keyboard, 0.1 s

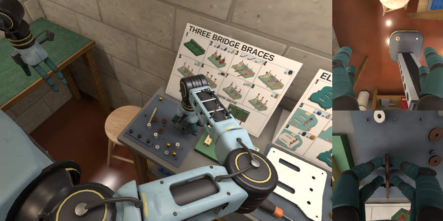R 92 670 414, 0 100 0, -85 0 52, 13, tips 19 -15 131, 19 15 131, -19 15 131, -19 -15 131. L -392 506 500, 0 100 0, 86 0 -52, 112, tips 19 66 131, 19 -66 131, -19 -66 131, -19 66 131. Base. Camera 1553, 2 81 59, 100 -2 0

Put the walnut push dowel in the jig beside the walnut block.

R> f2
